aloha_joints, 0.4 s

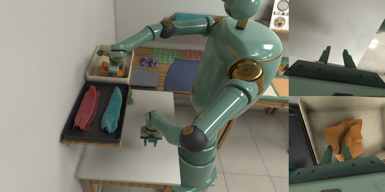R joints 94 -12 -110 35 -132 103 13, 610 -47 364, 28 -38 -88, 0 -92 39, 30. L joints 66 46 -107 101 83 -71 -5, 368 235 113, 0 0 -100, -100 0 0, 41. Torso joints 502. Base. Camera 423 851 1028, -1 -74 -68, -100 -4 5
[1.155, 0.803, -1.862, 1.762, 1.445, -1.244, -0.091, 0.37, 1.645, -0.206, -1.921, 0.617, -2.297, 1.806, 0.229, 0.28, 0.502, 0.000, 0.000, 0.000]

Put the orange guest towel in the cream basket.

[1.155, 0.803, -1.862, 1.763, 1.445, -1.245, -0.091, 0.37, 1.665, -0.202, -1.911, 0.636, -2.288, 1.819, 0.233, 0.28, 0.502, 0.000, 0.000, 0.000]
